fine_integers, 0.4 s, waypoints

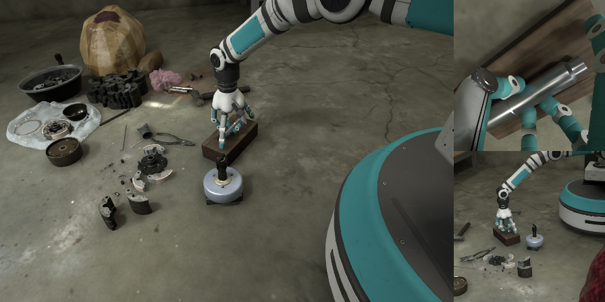R 455 -569 79, 0 0 -100, 77 -64 0, 25, tips 0 -22 146, 89 -29 145, 12 16 147, -12 16 146, -94 -30 144. Camera 513 219 686, -4 -74 -67, -99 10 -5
45451,-56942,7922,-28391,-13377,27,2501,0,-2173,14590,8884,-2897,14474,1186,1570,14673,-1221,1598,14636,-9366,-3048,14364

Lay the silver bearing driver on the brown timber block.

45391,-56887,7716,-28382,-13372,29,2903,0,-2423,14635,8990,-2944,14420,1303,1768,14707,-1325,1783,14662,-9427,-3056,14316
